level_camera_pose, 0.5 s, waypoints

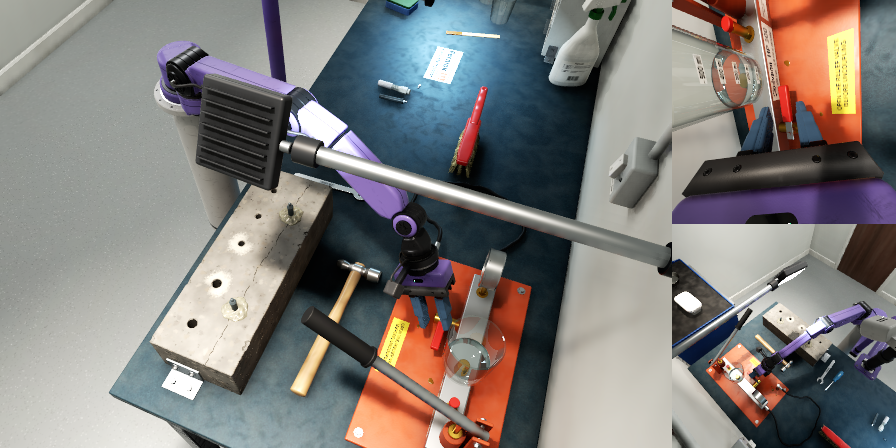R 183 892 420, 28 84 -47, -84 45 30, 34. Camera 983, 0 81 59, 100 0 0
R546723355528584453416545530034

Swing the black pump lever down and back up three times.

R530700350496578438404514524034
